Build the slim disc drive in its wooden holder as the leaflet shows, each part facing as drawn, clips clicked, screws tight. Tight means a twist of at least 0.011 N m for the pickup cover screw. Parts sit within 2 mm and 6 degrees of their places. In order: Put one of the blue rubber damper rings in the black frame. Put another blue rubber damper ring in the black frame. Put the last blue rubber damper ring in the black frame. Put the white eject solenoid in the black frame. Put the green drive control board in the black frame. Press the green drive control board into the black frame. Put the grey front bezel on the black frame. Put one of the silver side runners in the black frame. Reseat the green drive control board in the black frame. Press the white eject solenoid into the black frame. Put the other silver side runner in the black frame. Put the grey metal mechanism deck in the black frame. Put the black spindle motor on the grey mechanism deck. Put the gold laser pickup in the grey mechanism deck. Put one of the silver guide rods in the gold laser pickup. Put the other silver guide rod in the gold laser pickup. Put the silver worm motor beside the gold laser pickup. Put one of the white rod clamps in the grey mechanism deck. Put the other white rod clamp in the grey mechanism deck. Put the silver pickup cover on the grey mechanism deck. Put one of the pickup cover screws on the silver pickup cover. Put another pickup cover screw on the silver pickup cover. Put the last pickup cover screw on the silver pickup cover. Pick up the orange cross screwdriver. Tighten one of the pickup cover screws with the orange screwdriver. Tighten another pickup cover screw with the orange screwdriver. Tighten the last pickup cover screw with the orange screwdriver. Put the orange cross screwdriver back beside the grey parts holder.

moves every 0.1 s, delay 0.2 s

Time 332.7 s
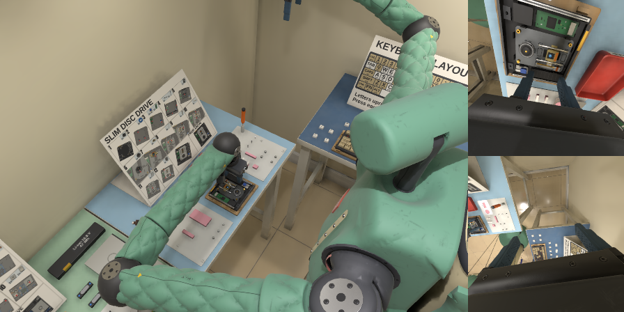C551 R551691577500600500543500590110e660690543 L499787461510598515415500553047e432736342

L504497511497500502496
L508495522494500504500
L513495530493500505496
L514498531493500505500
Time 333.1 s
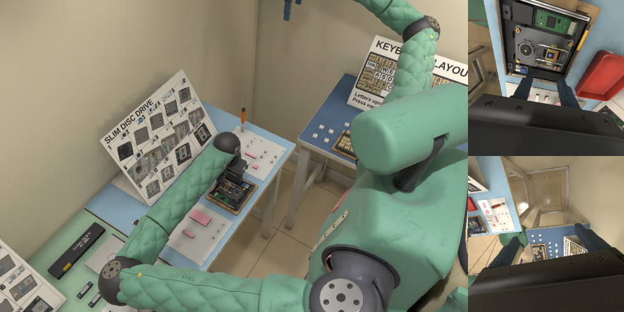C551 R551691577500600500543500590110e660690543 L500786464508599512415500553043e433734350

L513500529494500504496
L511501526495500504500
L508502519497500503496
L505503512
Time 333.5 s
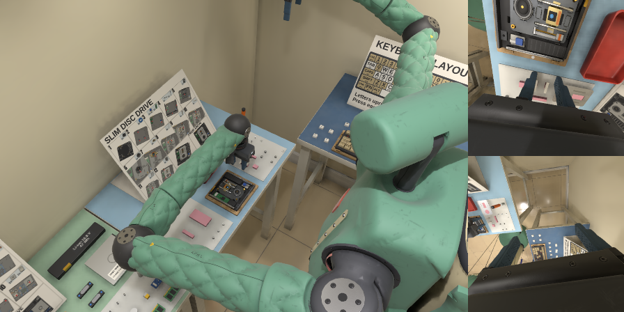C551 R551691577500600500543500590110e660690543 L505787477502600502415500553035e440731369

L503503506500500500496
L502502503500500500500
L502500501500500500496
L501499500
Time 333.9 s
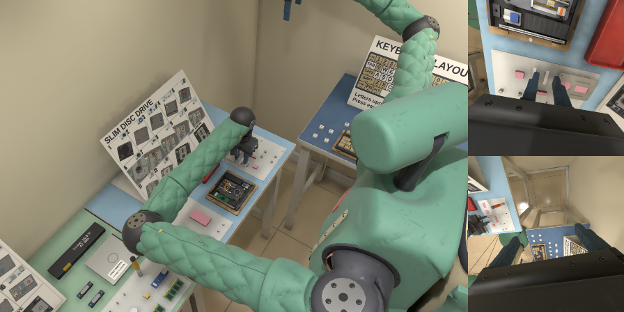C551 R551691577500600500543500590110e660690543 L506788482500600500415500553027e442731373

L501499499500500500496
hold
L500498499500500500496
L500498499
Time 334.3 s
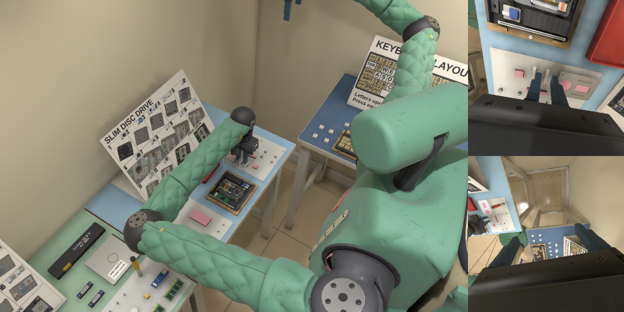C551 R551691577500600500543500590110e660690543 L507789483500600500415500553019e443731374

hold
hold
L500500499
L500501499500500500497
L500502499500500500507
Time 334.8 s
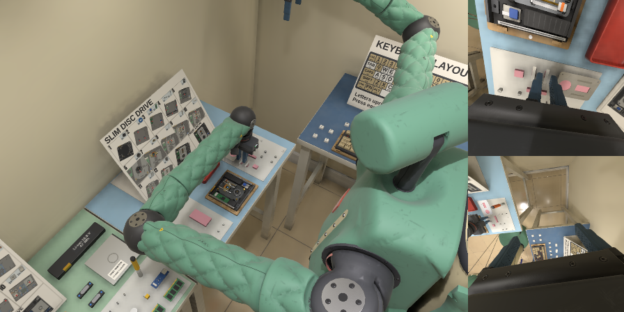C551 R551691577500600500543500590110e660690543 L507789483500600500415500553015e443731374

L501502498
hold
L500499498
L500499499501500501497
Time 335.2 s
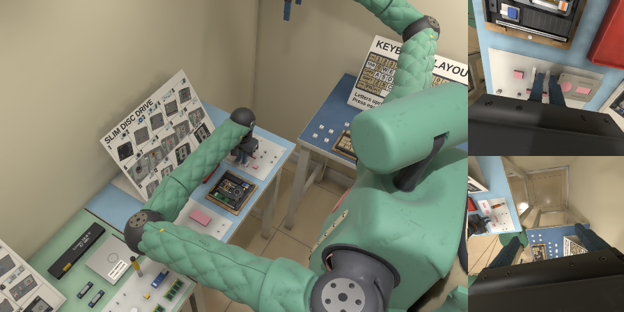C551 R551691577500600500543500590110e660690543 L507790483500600500415501553012e443731374

L500499499
L500498499500500500506
L500498499
hold
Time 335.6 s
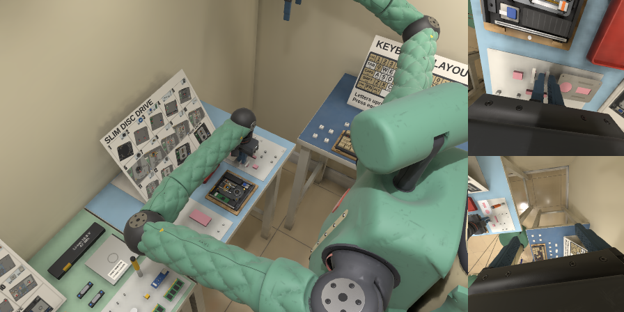C551 R551691577500600500543500590110e660690543 L507790483500600500415500553008e443731373

hold
hold
L501498499500500500503
L501498499500500500503
L500499499500500500497
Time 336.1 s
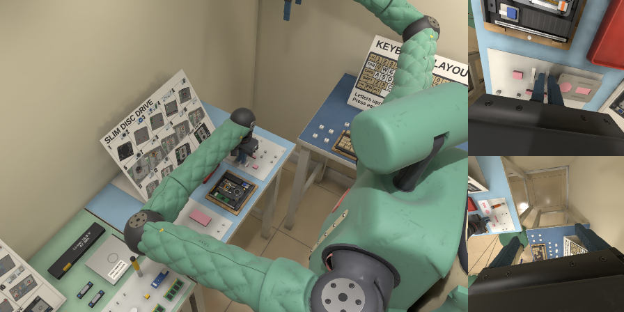C551 R551691577500600500543500590110e660690543 L507790483500600500415500553011e443731374

L500499498
hold
hold
hold
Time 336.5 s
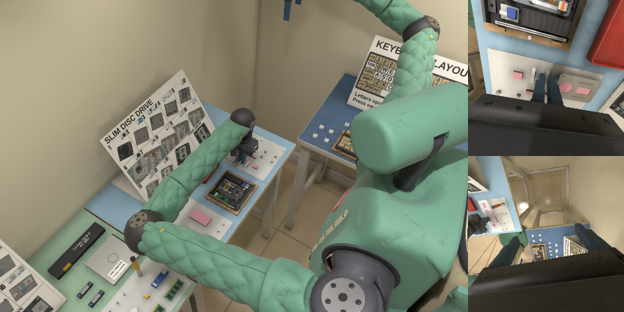C551 R551691577500600500543500590110e660690543 L507790483500600500415500553007e443731373

hold
L501498499500500500503
L501498499500500500503
L500498499501500500503
L500499499501500500497
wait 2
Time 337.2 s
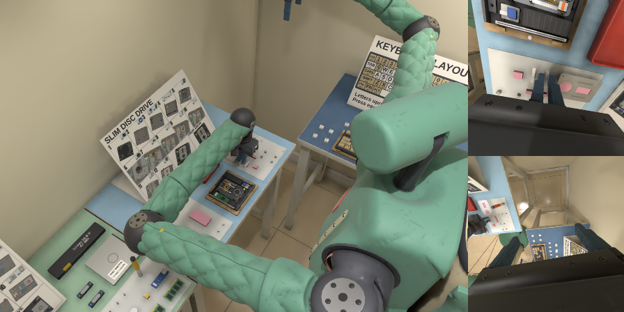C551 R551691577500600500543500590110e660690543 L507790483500600500415500553009e443731373

hold
hold
L500496499500500500497
L500494498
L498492494
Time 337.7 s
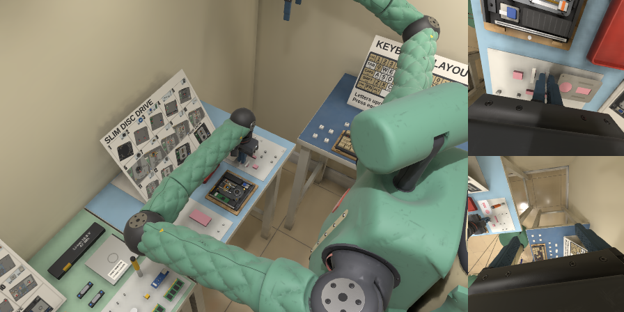C551 R551691577500600500543500590110e660690543 L507790483500600500415500553005e443731373

L495490490500500500507
L490489483
L485491477e490501481
L481494471
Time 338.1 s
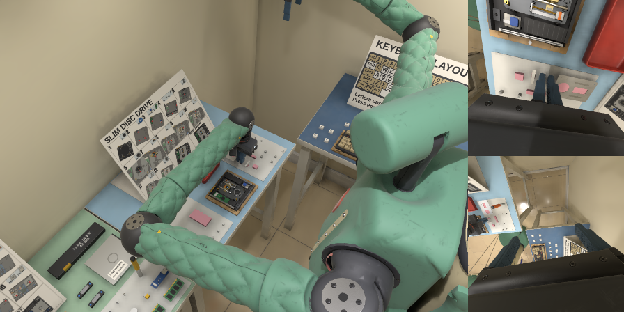C551 R551691577500600500543500590110e660690543 L504787479500600500415500553005e440730370

L480496468
L479497467
L481499467
L483501470
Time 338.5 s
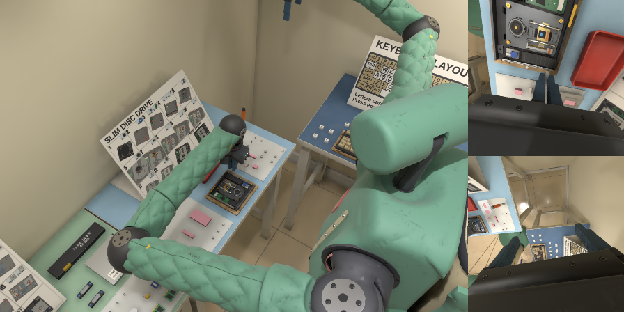C551 R551691577500600500543500590110e660690543 L496785467500600500415500553005e434729356

L485503474
L489505481
L492505487
L497504493
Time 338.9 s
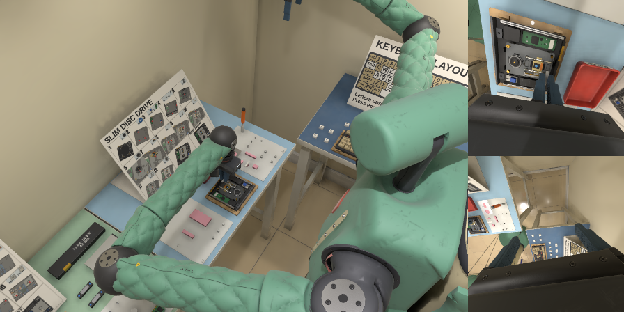C551 R551691577500600500543500590110e660690543 L490787456500600500415500553005e430729345

L499503497
hold
hold
hold
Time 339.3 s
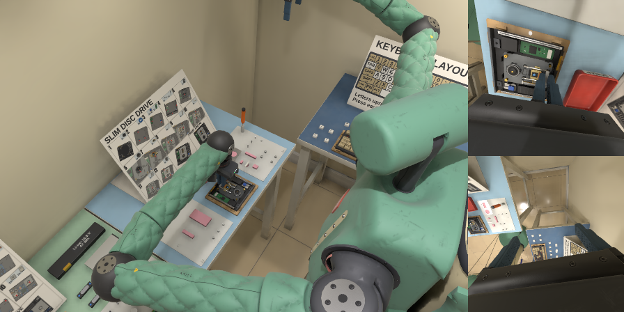C551 R551691577500600500543500590110e660690543 L489789455500600500415500553005e430730343

hold
L500499499
L500500499
L500501499
L500501499499500499500
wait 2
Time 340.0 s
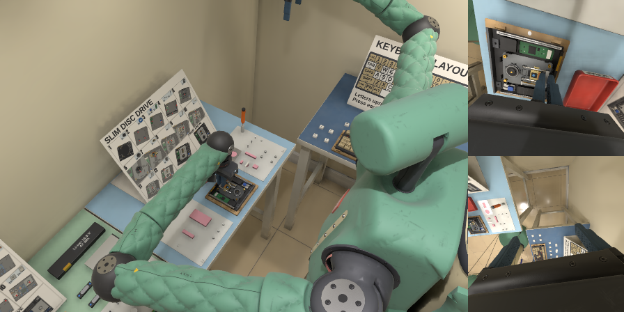C551 R551691577500600500543500590110e660690543 L489789455500600500415500553005e430730343

L501499498
hold
hold
hold
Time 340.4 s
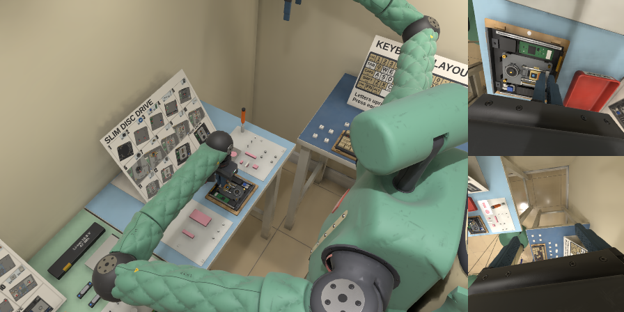C551 R551691577500600500543500590110e660690543 L489789455501600499415502553005e430730343

L501499499499500500500
L501500499498500500500
L501501499497500500500
L501501499497500499500
L500501499
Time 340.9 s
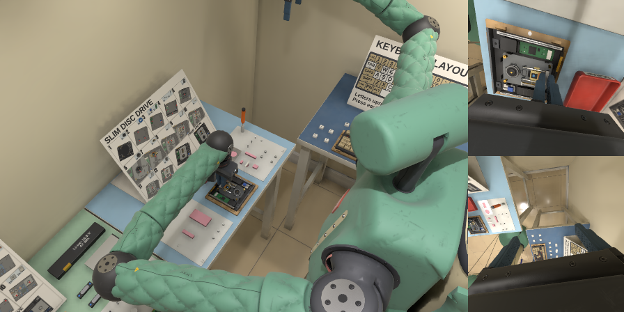C551 R551691577500600500543500590110e660690543 L489790455501600497415503553005e430730345

hold
L500502499
L500503499
L500504499
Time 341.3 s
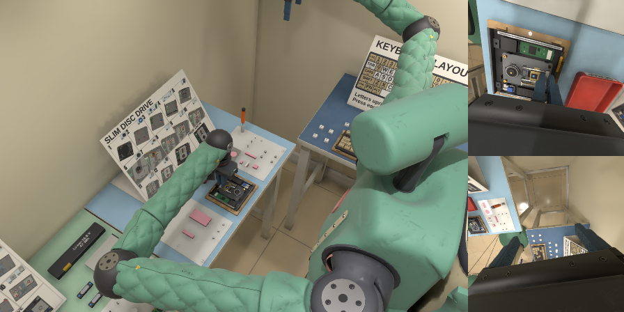C551 R551691577500600500543500590110e660690543 L489790455502600495415505553005e430730345

L500505499
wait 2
L500503499
L500502499
L500501499
L500499499
L500498499503501501500
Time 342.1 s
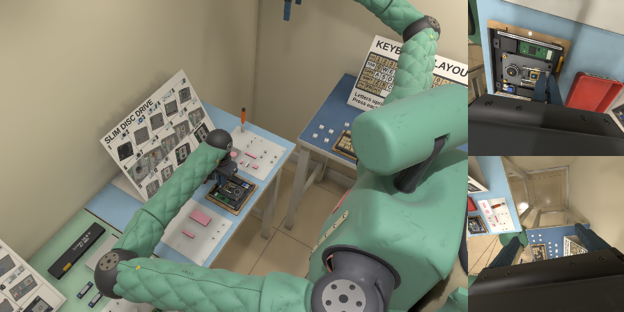C551 R551691577500600500543500590110e660690543 L489790455503600494415505553005e430730345

L500497499506501501500
L500496499505500501500
hold
hold
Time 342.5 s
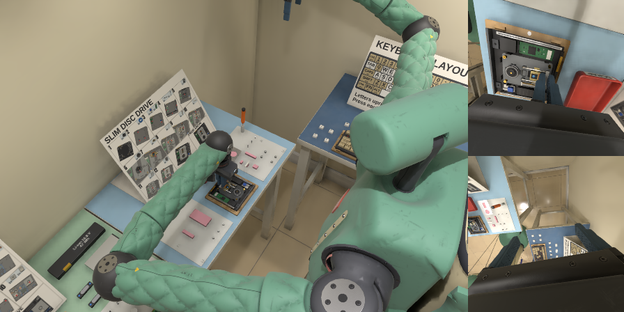C551 R551691577500600500543500590110e660690543 L489790455502600499416502554005e430731343

hold
hold
hold
hold
L501498499
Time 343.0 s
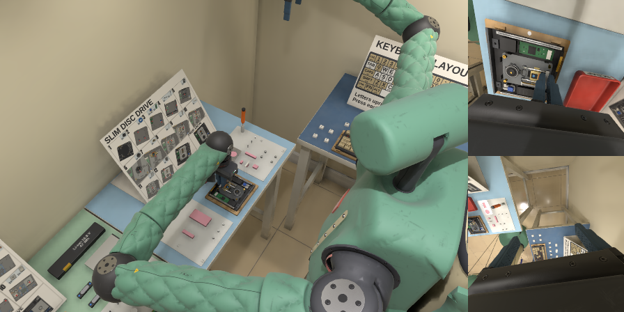C551 R551691577500600500543500590110e660690543 L489789455502600499416502554005e430730343

hold
hold
hold
L500497498
hold
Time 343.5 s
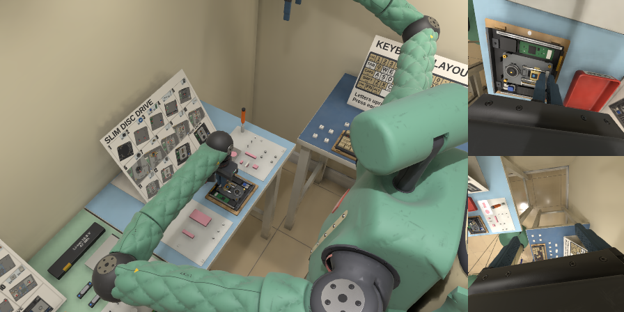C551 R551691577500600500543500590110e660690543 L489789455501600499416502554005e430730343

hold
hold
hold
hold
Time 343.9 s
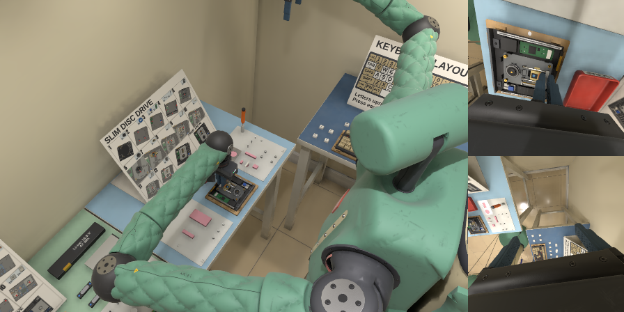C551 R551691577500600500543500590110e660690543 L489789455501600499416502554005e430730343

L501500499
hold
L501500499
L501499499500500500514
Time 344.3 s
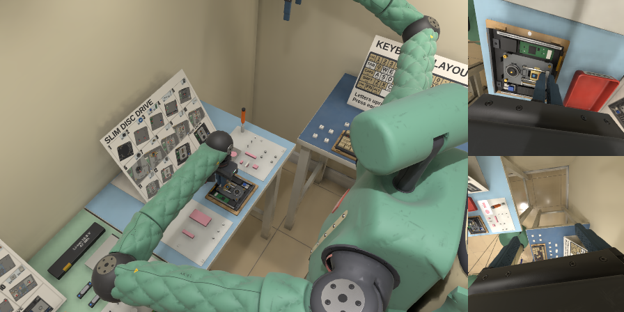C551 R551691577500600500543500590110e660690543 L489789455501600499416502554005e430730343

L500499499500500500504
hold
hold
hold
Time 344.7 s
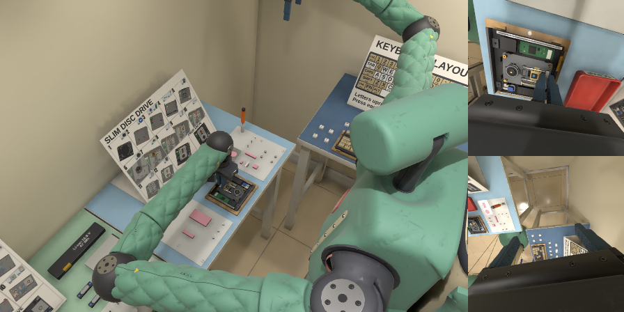C551 R551691577500600500543500590110e660690543 L489789455501600499416502554019e430730343

L501498498
hold
hold
L500498499
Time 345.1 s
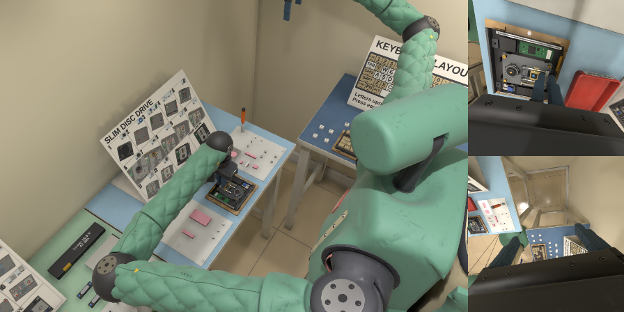C551 R551691577500600500543500590110e660690543 L489789455501600499416502554008e430730343

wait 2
L501497499
L501495499500500500505
L502493500500502500500
L502492500500504500500
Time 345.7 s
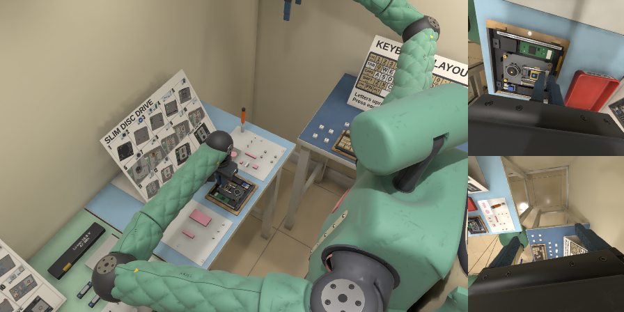C551 R551691577500600500543500590110e660690543 L489788455502600499416502554008e430730343

L502493500501503500497
hold
hold
L500499499
